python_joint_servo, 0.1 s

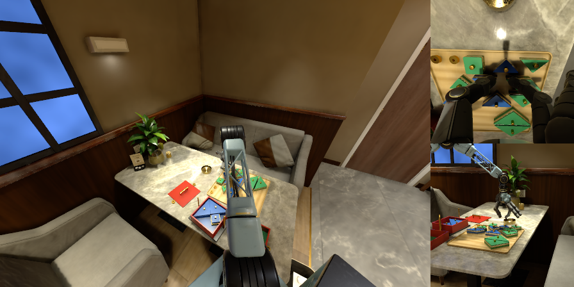R joints 35 64 -4 66 5 50 29, 736 -507 123, -1 1 -100, 37 -93 -1, 25, tips 0 -25 176, 30 125 157, 0 23 178, -30 125 156. Torso joints 599. Base. Camera 12 149 1021, 67 -50 -55, -60 -80 0
arm.servo_j([0.608, 1.123, -0.067, 1.155, 0.081, 0.877, 0.500])
arm.gripper.move(0.025)
arm.move_thumb(0.000, -0.025, 0.176)
arm.move_index(0.030, 0.125, 0.157)
arm.move_middle(0.000, 0.023, 0.178)
arm.move_ring(-0.030, 0.125, 0.156)
torso.move(0.599)
base.move(0.000, 0.000, 0.000)

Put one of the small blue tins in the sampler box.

arm.servo_j([0.610, 1.160, -0.071, 1.119, 0.085, 0.862, 0.512])
arm.gripper.move(0.026)
arm.move_ring(-0.030, 0.125, 0.157)
